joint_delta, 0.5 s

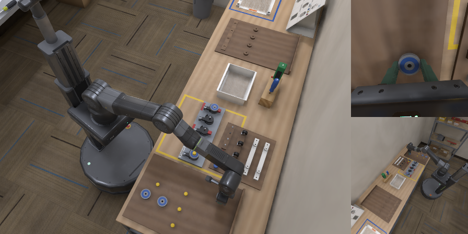R joints -8 78 24 0 77 -8, 816 41 822, 0 0 -100, -27 96 0, 48. Torso joints 455. Base. Camera 865 -378 2189, -32 39 -86, 77 64 0

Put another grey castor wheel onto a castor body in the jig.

R441373677500450558488
